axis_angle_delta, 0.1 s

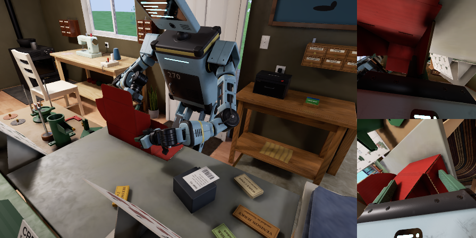R 436 -155 899, 69 5 -72, -70 29 -65, 110. L 559 65 860, 1 -91 -42, 100 2 -2, 2. Base. Camera 1112 695 1424, -72 -50 -48, -58 81 2

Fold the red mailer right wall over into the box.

right position: 0.1 0.1 0.1; rotation: -0.35 -0.31 0.88 3.4
left position: -0.1 -0.1 -0.2; rotation: 0.12 0.32 -0.94 0.7; gripper: 0.0
base: 0.0 0.0 0.0
